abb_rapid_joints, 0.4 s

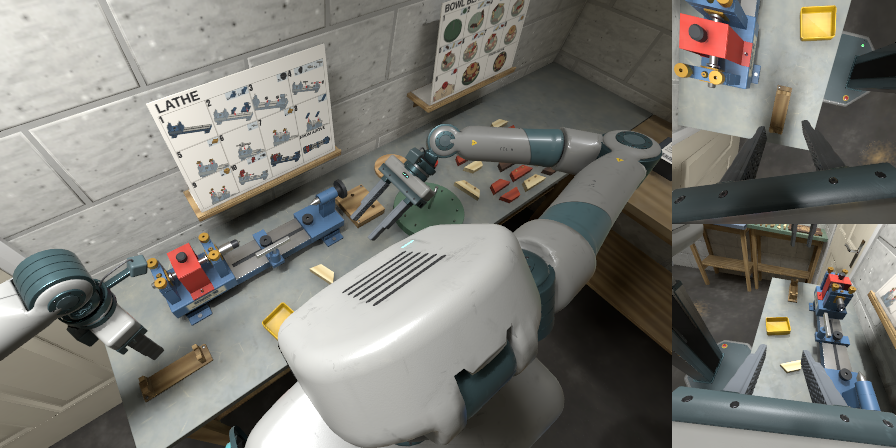R joints 60 85 -69 130 -55 53 118, 398 -253 245, 1 77 -64, 100 0 1, 58. L joints 88 59 -79 138 95 -96 9, 418 266 248, 0 -1 -100, -94 -35 0, 60. Torso joints 805. Base. Camera 49 83 926, 47 -34 -82, -57 -82 1
T_ROB_R: MoveAbsJ [59.9,85.1,-68.8,130.2,-55.4,53.0,118.2], vmax, fine, tool0;
T_ROB_R: g_MoveTo 58.4;
T_ROB_L: MoveAbsJ [87.5,59.0,-79.4,137.8,95.1,-96.2,9.4], vmax, fine, tool0;
T_ROB_L: g_MoveTo 59.7;
Set_torso [804.8];
Set_base [0.0,0.0,0.0];

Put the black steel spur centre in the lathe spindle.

T_ROB_R: MoveAbsJ [58.9,87.3,-68.9,129.5,-52.9,53.9,114.4], vmax, fine, tool0;
T_ROB_R: g_MoveTo 59.5;
